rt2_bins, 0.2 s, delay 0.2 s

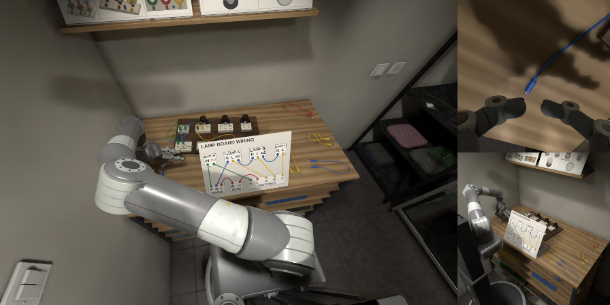R 528 420 65, -11 -11 -99, 42 -90 6, 18, tips 0 -22 158, 30 124 157, 0 20 160, -30 124 158. Base. Head -9 55. Camera 11 146 875, 56 -9 -82, -16 -99 0

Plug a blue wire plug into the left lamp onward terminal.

0 129 128 125 126 138 65 225 128 128 128 128 128 128 128 128 128 128 128 128 128 128 128 128 128
